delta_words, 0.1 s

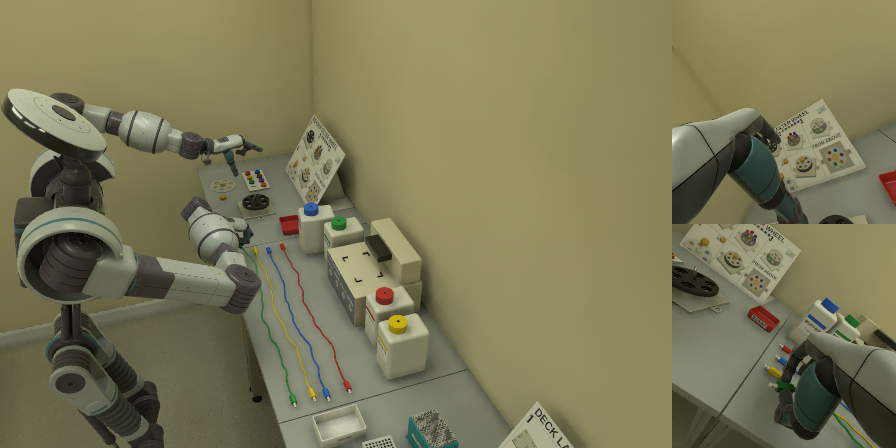R -365 1340 1806, 11 99 2, 92 -11 37, 2, tips 24 42 133, 30 72 135, 9 56 79. L -358 1143 2131, 46 83 32, -69 56 -46, 83, tips 21 14 152, 22 -125 154, 8 -55 93. Base. Camera 1394, 0 56 83, 100 0 0

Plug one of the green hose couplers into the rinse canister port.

R right 3 up 33 near 10 tipnear 5 ccw 5 tipright 7 close 2t504518491i500484491m500500500 L down 1 tipaway 0 close 1t500500500i500496498m500500500 B500500500
